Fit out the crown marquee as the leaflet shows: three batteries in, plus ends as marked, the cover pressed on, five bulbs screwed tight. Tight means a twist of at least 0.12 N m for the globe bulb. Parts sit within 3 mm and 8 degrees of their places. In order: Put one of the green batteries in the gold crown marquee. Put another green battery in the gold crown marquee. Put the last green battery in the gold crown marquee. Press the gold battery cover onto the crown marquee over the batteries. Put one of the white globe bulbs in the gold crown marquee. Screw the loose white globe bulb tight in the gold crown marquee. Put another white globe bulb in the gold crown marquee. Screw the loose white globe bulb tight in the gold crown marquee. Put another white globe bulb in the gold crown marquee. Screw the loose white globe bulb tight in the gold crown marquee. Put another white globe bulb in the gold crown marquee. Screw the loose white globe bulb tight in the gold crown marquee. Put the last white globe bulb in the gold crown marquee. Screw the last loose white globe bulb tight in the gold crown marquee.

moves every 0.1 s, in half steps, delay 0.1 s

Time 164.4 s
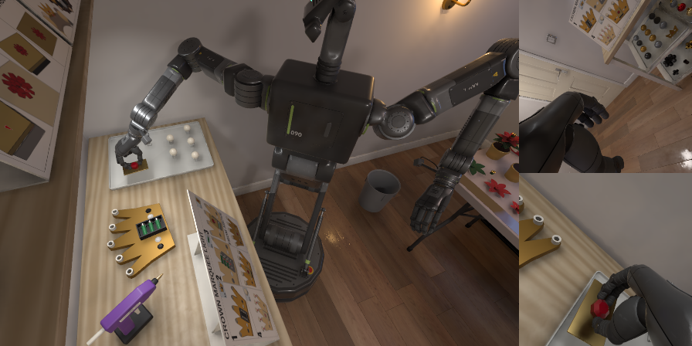C549 R385699426503600501410503456024t515527624i524566625m506564625r490542556l478541551e441620497 L646684362514589457585511551060t515491624i521416625m504416625r488415622l473416611e672572420

R533502391500496500500e450508438
R538504388500496500500e449506428
R547504391
R551504397500498500500
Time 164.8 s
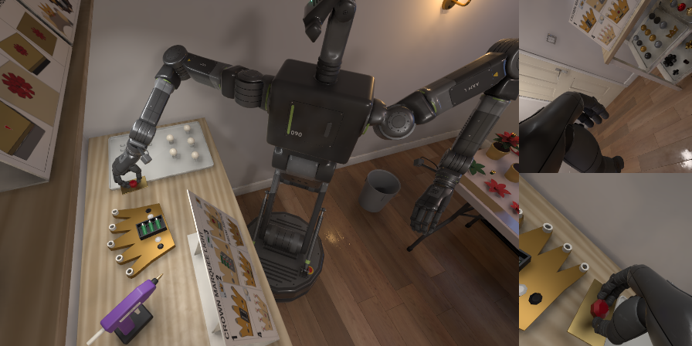C549 R392700403503600501411503454024t515527624i524566625m506564625r490542556l478541551e429621482 L646684362514589457585511551060t515491624i521416625m504416625r488415622l473416611e672572420

R558508402500496500500
R561512410t501511497i499494498m500494498l500501499
R564514413500498500500t501510498i499495499m500495499
R560514420
